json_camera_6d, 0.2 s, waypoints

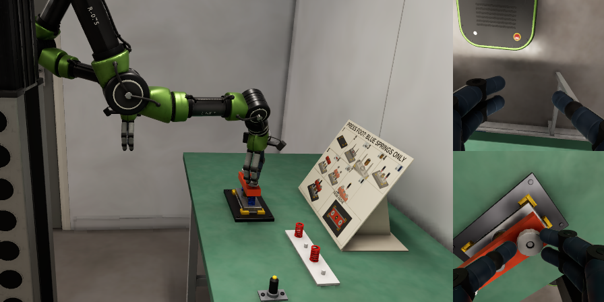R 84 79 1243, -8 96 26, -39 21 -90, 24, tips 0 -21 145, 12 20 146, -12 21 147. L -348 -26 1472, -6 96 26, -14 -26 95, 50, tips 0 34 145, 12 -33 147, -12 -33 147. Base. Camera 1366, 7 -95 -30
{"right": {"position": [0.084, 0.079, 1.243], "rotation": [0.917, 0.177, -0.357, -0.390, 0.213, -0.896], "gripper": 0.024, "thumb": [0.000, -0.021, 0.145], "index": [0.012, 0.020, 0.146], "middle": [-0.012, 0.021, 0.147]}, "left": {"position": [-0.348, -0.026, 1.472], "rotation": [-0.988, -0.020, -0.151, -0.140, -0.263, 0.955], "gripper": 0.050, "thumb": [0.000, 0.034, 0.145], "index": [0.012, -0.033, 0.147], "middle": [-0.012, -0.033, 0.147]}, "base": [0.000, 0.000, 0.000]}

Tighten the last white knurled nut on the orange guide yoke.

{"right": {"position": [0.086, 0.064, 1.213], "rotation": [0.901, 0.186, -0.391, -0.424, 0.196, -0.884], "gripper": 0.026, "thumb": [0.000, -0.022, 0.145], "index": [0.012, 0.022, 0.146], "middle": [-0.012, 0.023, 0.147]}, "left": {"position": [-0.349, -0.026, 1.472], "rotation": [-0.988, -0.019, -0.150, -0.140, -0.263, 0.955], "gripper": 0.049, "thumb": [0.000, 0.034, 0.145], "index": [0.012, -0.033, 0.147], "middle": [-0.012, -0.032, 0.147]}, "base": [0.000, 0.000, 0.000]}
